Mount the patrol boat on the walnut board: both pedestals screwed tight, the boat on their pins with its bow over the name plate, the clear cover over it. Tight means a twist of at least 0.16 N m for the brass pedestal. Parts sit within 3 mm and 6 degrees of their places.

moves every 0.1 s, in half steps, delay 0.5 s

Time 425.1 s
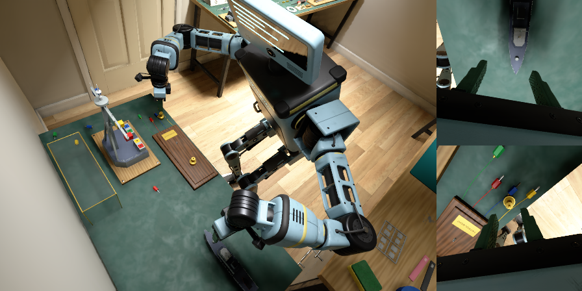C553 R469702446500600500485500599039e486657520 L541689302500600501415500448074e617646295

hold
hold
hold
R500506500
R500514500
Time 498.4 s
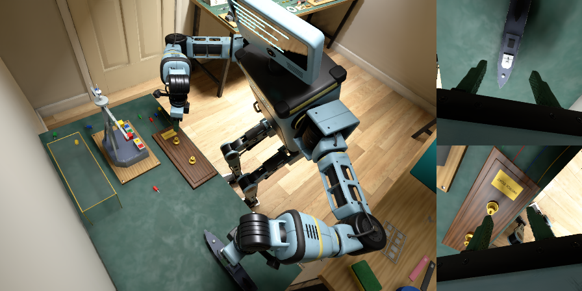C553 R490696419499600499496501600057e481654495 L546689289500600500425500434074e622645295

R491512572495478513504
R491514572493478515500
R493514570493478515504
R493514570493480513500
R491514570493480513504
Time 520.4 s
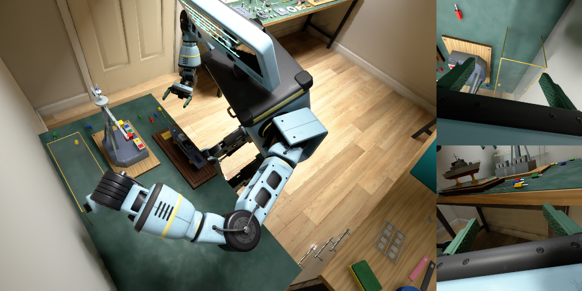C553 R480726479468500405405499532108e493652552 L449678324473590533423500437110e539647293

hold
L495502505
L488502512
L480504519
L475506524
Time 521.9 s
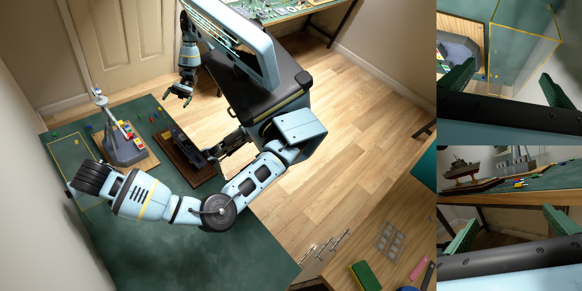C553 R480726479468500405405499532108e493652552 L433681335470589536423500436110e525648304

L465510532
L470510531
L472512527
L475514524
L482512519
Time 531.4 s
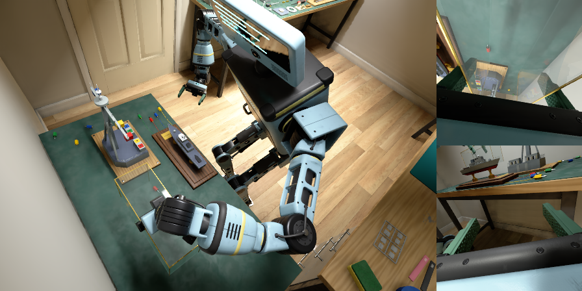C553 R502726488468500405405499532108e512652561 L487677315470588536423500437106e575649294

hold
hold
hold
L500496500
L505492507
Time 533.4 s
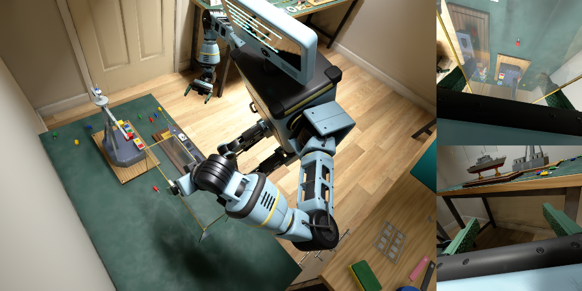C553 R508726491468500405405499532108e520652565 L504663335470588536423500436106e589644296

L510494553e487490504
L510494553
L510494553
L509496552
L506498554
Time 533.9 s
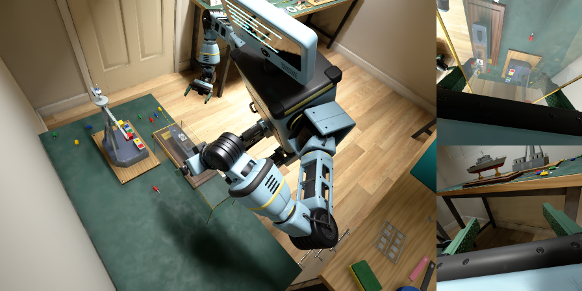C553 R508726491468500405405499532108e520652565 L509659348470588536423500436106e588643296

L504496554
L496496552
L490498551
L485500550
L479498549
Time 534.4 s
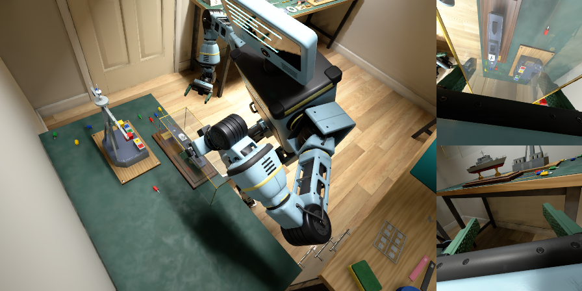C553 R508726491468500405405499532108e520652565 L511658363470588536423500436106e582641298

L477498549e456488526
L477498549e458490527
L477498549e458494529
L477500549e457492533
L479500545e464494528
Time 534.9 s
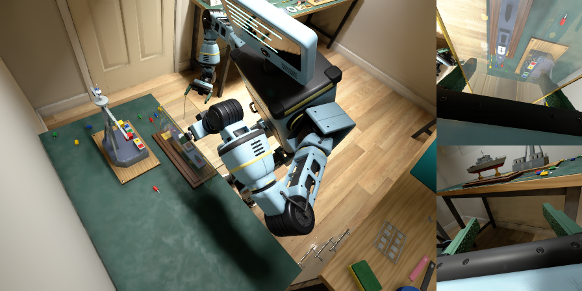C553 R508726491468500405405499532108e520652565 L509658376471589536423500437106e572640302

L482498539e471490525
L486498530
L490496522
L496498511
hold
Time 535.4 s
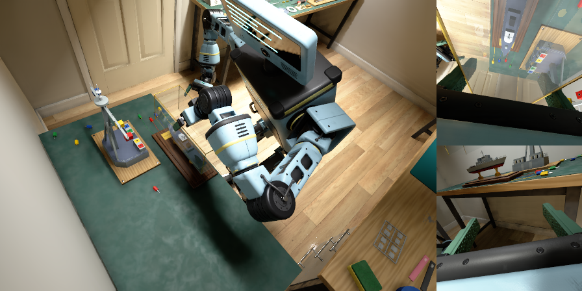C553 R508726491468500405405499532108e520652565 L502659391471589536423500437106e560637310

hold
hold
hold
L502504500
L502512498
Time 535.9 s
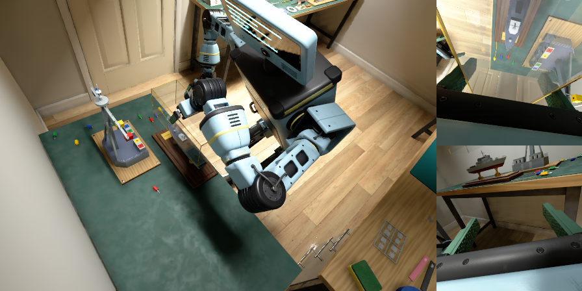C553 R507726491468500405405499532108e520652565 L499659397471588536423500437106e554636315

L502520498500498500500
L504526499
L504532501
L500536500
L500538500
L502538498
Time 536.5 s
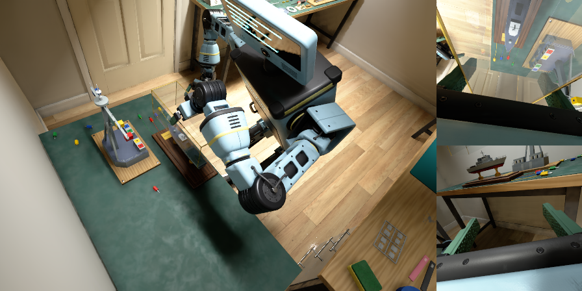C553 R508726491468500405405499532108e520652565 L499661397470588536423500436106e554637315

L502538500
L500538500
L500538500
L502538498
L502538498
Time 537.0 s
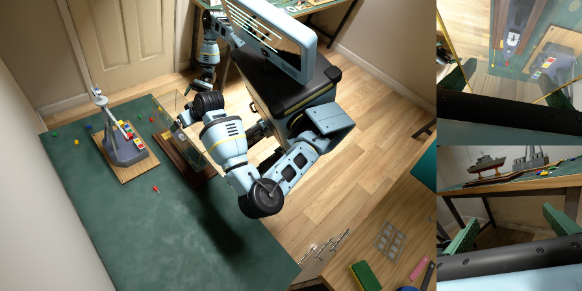C553 R508726491468500405405499532108e520652565 L499671397470588536423500436106e555642314

L502536500
L500532500
L500530498
L500522500
L500514500
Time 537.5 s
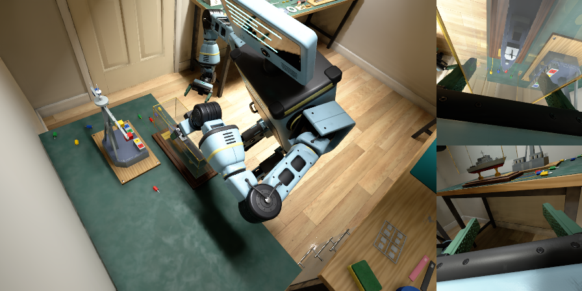C553 R508726491468500405405499532108e520652565 L499683397470588536423500436106e556649313

L500506500
hold
hold
hold
hold
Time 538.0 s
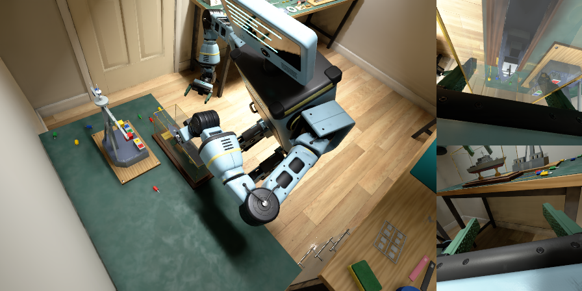C553 R508726491468500405405499532108e520652565 L499691397470588536423500436106e557654313

L502498500
hold
L500500500
hold
L500502500
L500502500
L500502500e503498496
Le500494498
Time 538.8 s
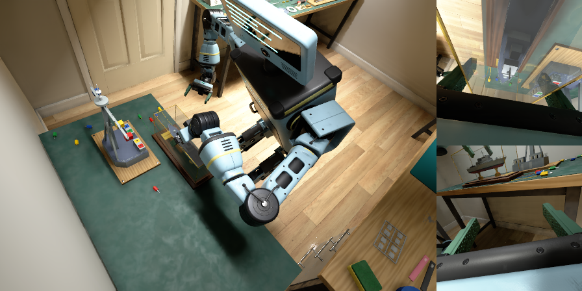C553 R508726491468500405405499532108e520652565 L499692397470588536423500436106e557655313

L500500500
L500502500
L500502500
L500502500
hold
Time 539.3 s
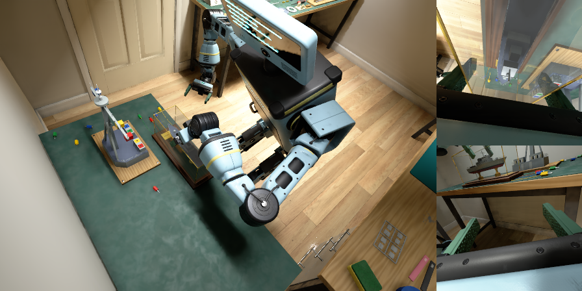C553 R508726491468500405405499532108e520652565 L499693397470588536423500436106e557656313

L502500500
L502502500
hold
L500502500
L500502500
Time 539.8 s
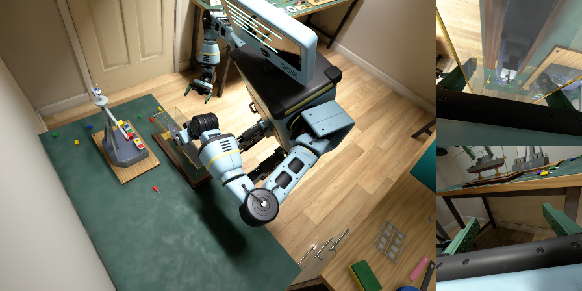C553 R508726491468500405405499532108e520652565 L499694397470588536423500436106e557656313

L500504500
L502506500
L500498500
hold
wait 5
L500502500500500500514
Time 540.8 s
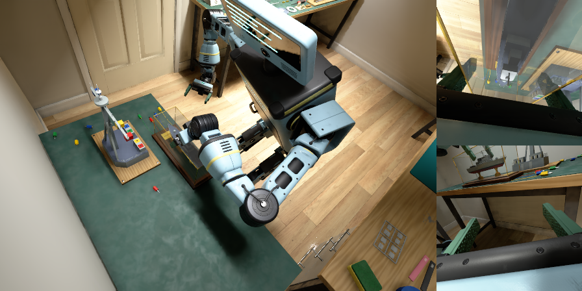C553 R508726491468500405405499532108e520652565 L499695397470588536423500436106e558656313

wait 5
L500492498
L500482498
L500474500
L500466500
L500460500
L500454500
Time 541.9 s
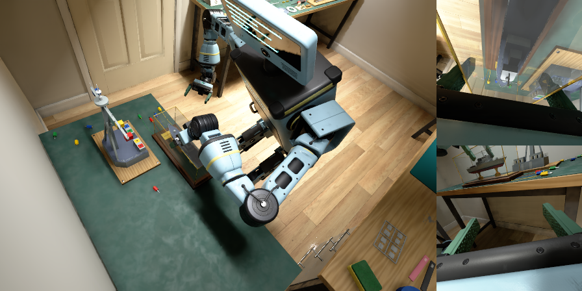C553 R508726491468500405405499532108e520652565 L499695397470588536423500436110e558656313

L500454500
L503458496
L508462489
L516468481
L521472473
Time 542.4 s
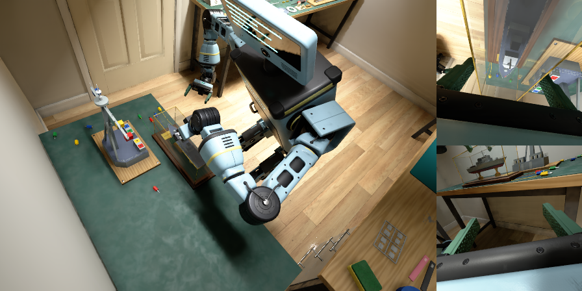C553 R508726491468500405405499532108e520652565 L499686397470588536423500436110e557652313

L524476472
L524478470
L526480468e533486476
L527486466e535486478
L525492464496500497500
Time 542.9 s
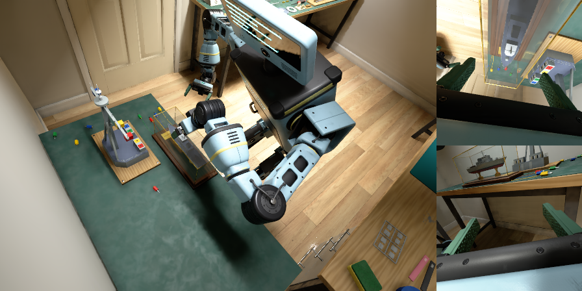C553 R508726491468500405405499532108e520652565 L501676394470588536423500436110e558647312

L525498462495500495500
L526500460495500495500
L526500460495500495500
L526498460495500495500
L526498460495500495500
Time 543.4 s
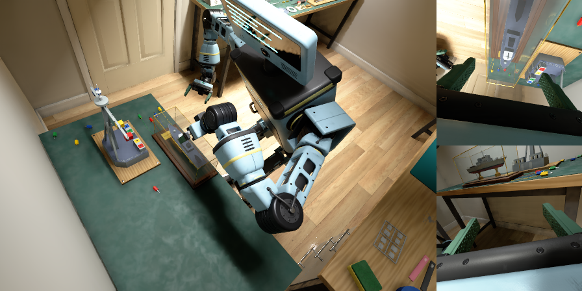C553 R508726491468500405405499532108e520652565 L509670385470589536423500436110e567644305

L526498460495500495500
L526500460494500497500
L528500460494500497500
L528498460495500495500
L525498462495500495500
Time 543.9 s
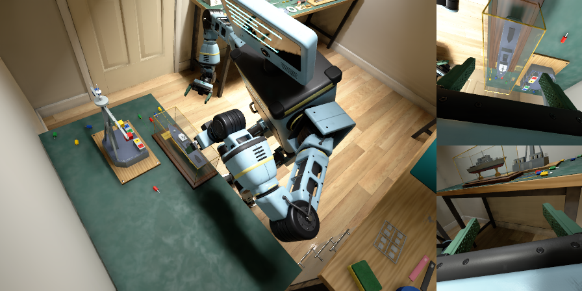C553 R508726491468500405405499532108e520652565 L516670374474591531423500436110e576643300

L526500460495500495500e536492491
L526498460495500495500e538488491
L526498460495500495500
L523498462494500497500
L523498466494500497500
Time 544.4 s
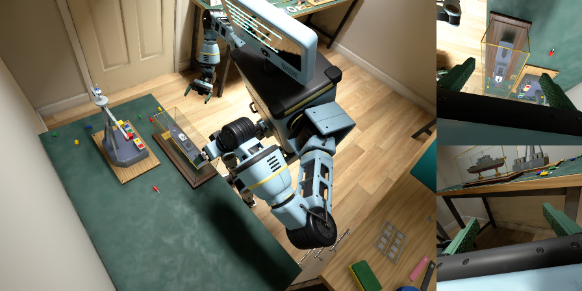C553 R508726491468500405405499532108e520652565 L524669363478594527423500436110e586642296

L522498468495500495500
L517498475
L512500482
L506500489498500500500
hold
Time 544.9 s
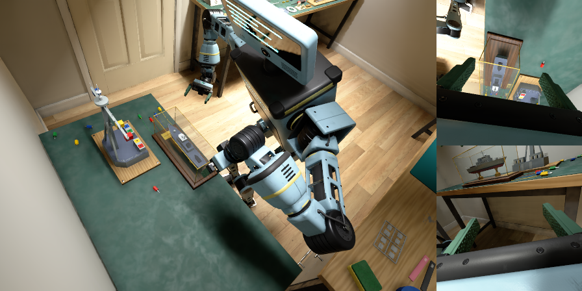C553 R508726491468500405405499532108e520652565 L531669352481596522423500436110e597641294

hold
hold
hold
hold
hold
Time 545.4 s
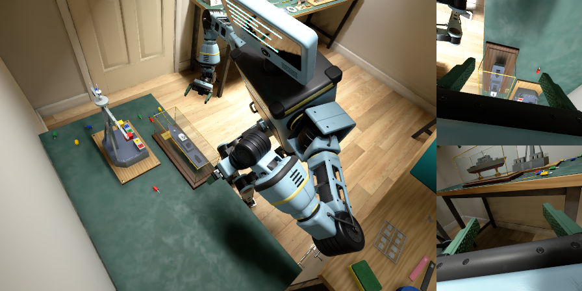C553 R508726491468500405405499532108e520652565 L534669347483596520423500436110e603641293

hold
hold
hold
hold
hold
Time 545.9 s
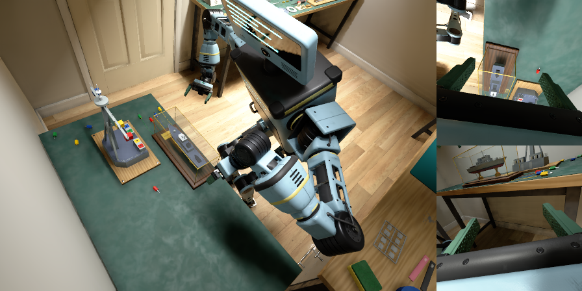C553 R508726491468500405405499532108e520652565 L534669347483597520423500436110e603641293

hold
hold
hold
hold
hold
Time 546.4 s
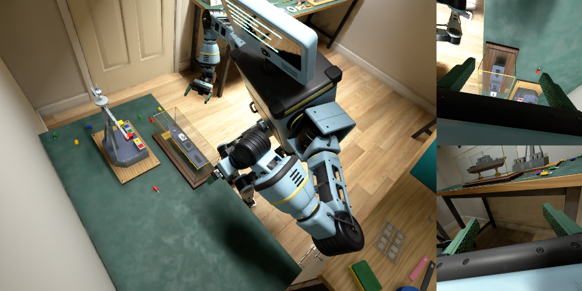C553 R508726491468500405405499532108e520652565 L534669347483597520423500436110e603641293

done
